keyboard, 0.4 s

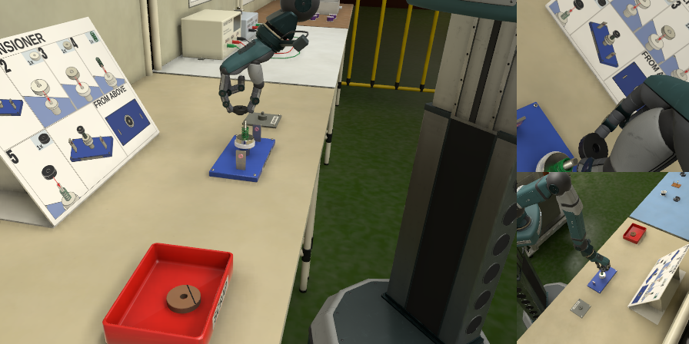R -30 304 888, -1 100 0, -100 -1 -10, 15, tips 15 25 124, 15 66 125, 6 44 63. Base. Camera 424, 1 46 89, 100 -3 0

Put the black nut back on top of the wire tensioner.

> d9 f5 s2 x15
